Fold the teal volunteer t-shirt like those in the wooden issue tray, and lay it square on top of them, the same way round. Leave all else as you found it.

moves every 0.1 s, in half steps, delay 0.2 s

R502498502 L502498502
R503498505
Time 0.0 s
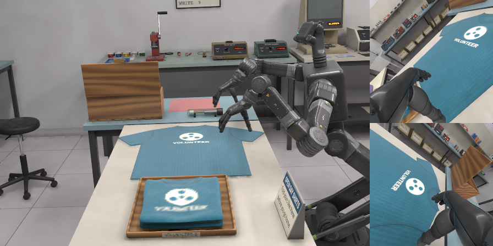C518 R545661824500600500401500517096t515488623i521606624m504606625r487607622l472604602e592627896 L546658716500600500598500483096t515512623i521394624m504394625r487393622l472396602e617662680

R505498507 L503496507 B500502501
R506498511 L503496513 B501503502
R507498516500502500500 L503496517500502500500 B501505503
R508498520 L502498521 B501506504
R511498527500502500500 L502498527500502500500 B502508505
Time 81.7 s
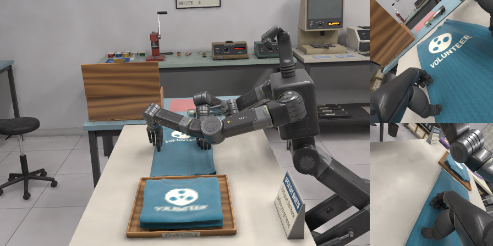C518 R517694769500600500500500400060t515509624i521584625m504584625r487585622l473587609e555675850 L460694769500600500500500400060t515490624i521416625m504416625r487415621l472413609e523655706

hold
hold
Lm501499501
Rt500501500
Lt500501501i501500501
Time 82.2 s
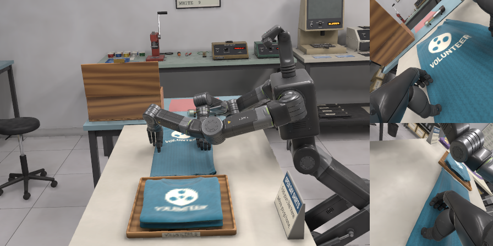C518 R517695768500600500500500400060t515509624i521584625m504584625r487585622l473587609e556675850 L460694769499600500500500400060t515491624i521416625m504416625r487415621l472413609e523656706

Rt500506500i500495500m500495500r500495500l500495500 Lt500494500i500505500m500505500r500505500l500505500
Lt500495500
Ri500495500r500495500 L502506498t500496500m500505500r500505500l500505500
Rt500505500i500495500m500495500r500495500l500496500 Lt500496500i500505500m500505500r500505500l500505500
Ri500495500m500495500r500495500l500495500 Lt500496500i500505500m500505500r500505500l500505500
Rt500505500i500495500r500495500 Lm500505500r500505500l500505500
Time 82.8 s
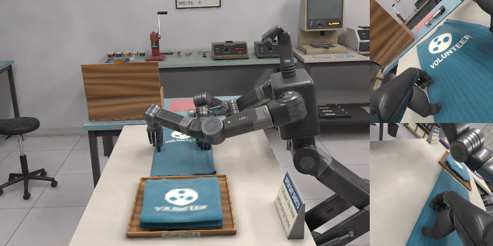C518 R517695768500600500500500400053t515512624i521580625m504580625r487580622l473582609e556675850 L460694769499600500500500400053t515487624i521419625m504420625r487420621l472418609e523656706

Ri500496500m500496500r500494500l500496500 Lt500496500i500505500m500505500r500505500l500505500
Rt500505500i500496500m500496500r500494500l500495500 Lt500495500m500505500r500505500l500505500
Rt500505500i500496500m500496500r500494500 Li500504500m500504500r500505500l500505500
Rt500505500i500496500m500496500r500494500l500495500 Lt500495500i500504500m500504500r500505500l500505500
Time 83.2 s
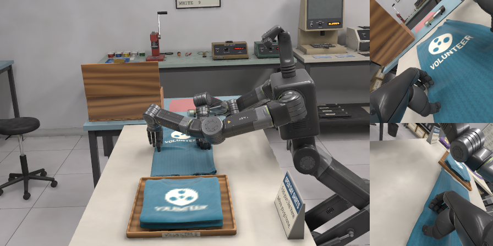C518 R517695768500600500500500400044t515515624i521574625m504575625r487573622l473576609e556675850 L460694769499600500500500400044t515485624i521425625m504426625r487426622l472425609e523655706

Rt500505500i500496500m500496500r500494500l500495500 Lt500495500i500504500m500504500r500505500l500505500
Rt500505500i500496500m500496500r500494500l500495500 Lt500495500i500504500m500504500r500505500l500505500
Rt500505500i500496500m500496501r500494500l500495500 Lt500494500i500504500m500504500r500505500l500505500
Rt501506500i500496500m500496501r500494500l500495500 Lt500494500i500504500m500504500r500505500l500505500
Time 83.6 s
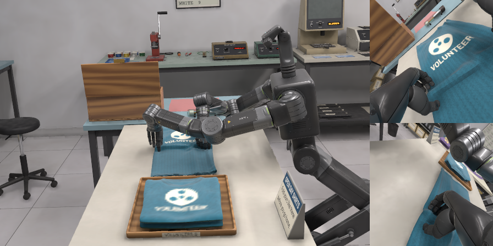C518 R517695768500600500500500400036t514519624i521570625m504570625r488566622l473570609e556675850 L460694769499600500500500400036t515481625i521429625m504431625r487433622l472432609e523655706

R502504500t501506500i500496500m500496500r500494500l500495500 Lt500494500i500504501m500504501r500505500l500505500
Rt501506500i500496500m500495500r500494499l500495500 Lt500494499i500504500m500504500r500505500l500505500
Rt500506500i500496500m500495500r500494499l500495500 Lt500494500i500505500m500505500r500505500l500505500
Rt500507499i500496500m500496500r500494500l500495500 L502506498t500494500i500506500m500505500r500505500l500505500
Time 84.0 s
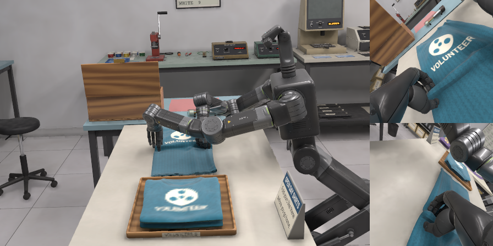C518 R517694768500600500500500400028t515523625i521566625m504566625r487559622l473564609e556675850 L460694769499600500500500400028t515476625i521433625m504434625r487438622l472437609e523655706

Rt500507499i500496500m500495500r500495500l500495500 Lm500505500r500505500l501505500
Rt500507499i500496500m500495500r500495500l500495500 Lt501493500i500506500m500505500r500505500l501505500
Ri500496500r500494499l500495500 Lt501493500i500507500m500505500r500505500l500505500
Rt500506500i500496500m500495500l500495500 Lt501492500i500507500m500505500r500505500l500505500
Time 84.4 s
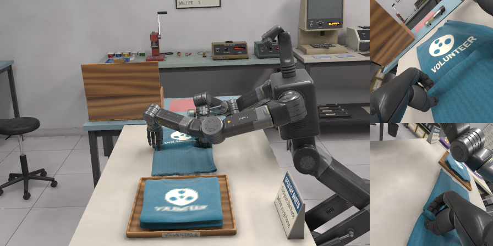C518 R517694768500600500500500400018t515528624i521561625m504560625r487553622l472558609e556675850 L460694769499600500500500400018t514472625i521438626m504440625r487444622l472443609e523655706

Ri500496500m500495500l500494500 Lt500491499i500508499m500506500r500505500l500505500
Rt501506500i500496500 Lt500496499i500509499m500506500r500504500
Rt501502499i500495500m500495500 Li500505499m500507499
Rt501502499i500495500m500495500 Lt501492498i500505498m500503498
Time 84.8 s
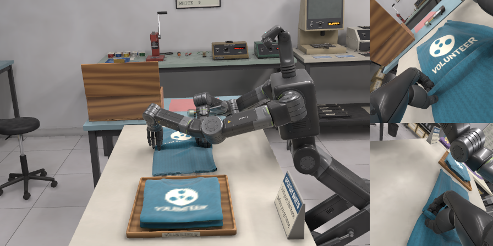C518 R517694768500600500500500400010t514531625i521557625m504555625r487549622l472552609e556675850 L460694769499600500500500400010t515468626i521443627m504444626r487450622l472449609e523655706

Ri500494500m500494500 Lt502478494i499510496m500505497
Ri500494499m500494500 Lt504465487i498517493m501508495
Rt501505499i500497499m500498499 Lt505458480i498522490m501511494
Rt502519495i499492497m501496497
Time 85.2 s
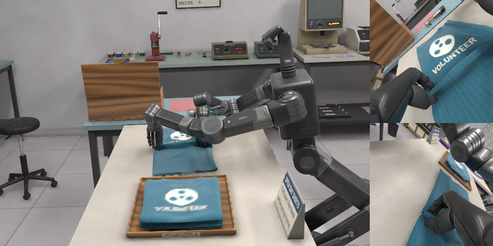C518 R517694768500600500500500400007t514529625i521552626m504550626r487548622l472549609e556675850 L460694769499600500500500400007t515467626i521445626m504446626r487453622l472451609e523655707

Rt504533488i498485493m501492495
Rt505541482i498482491m501489494
hold
Rt505540482
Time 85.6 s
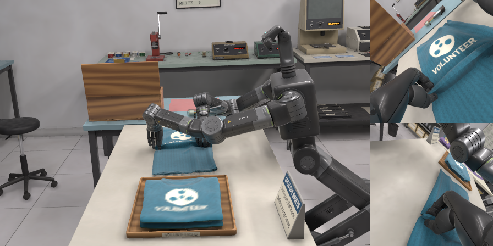C518 R517694768500600500500500400004t515529625i522548625m504549625r487548621l472549609e556675850 L460694769500600500500500400004t515464625i520445626m504446626r487453622l472451609e523655706

Rt505540482i497480490m503488494
hold
hold
Ri498479490
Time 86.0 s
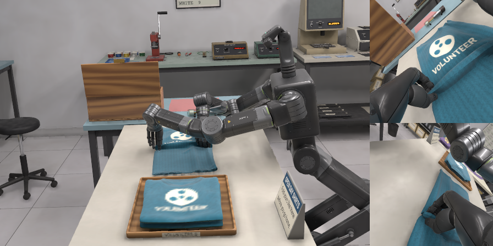C518 R517694768500600500500500400003t515532625i521551626m503550626r487549622l472549609e556675850 L460694769500600500500500400004t515464625i520445626m504446626r487453622l472451609e523655706

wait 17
R504500499 L502500498
R504492499 L502494498
R502480500 L502482498
R502468500 L502470498
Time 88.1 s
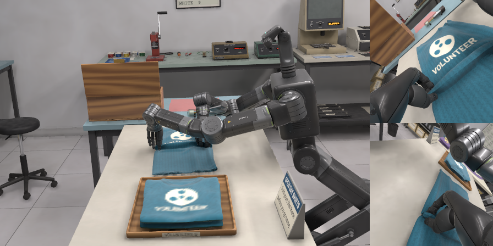C518 R517694768500600500500500400003t516532625i521550626m508550626r487549622l472549609e555675850 L460694769500600500500500400004t515464625i520445626m504446626r487453622l472451609e523655706

R504458499 L504456499
R504452499 L504450499
R502450498 L504446499502502500500
R502450498 L502448498
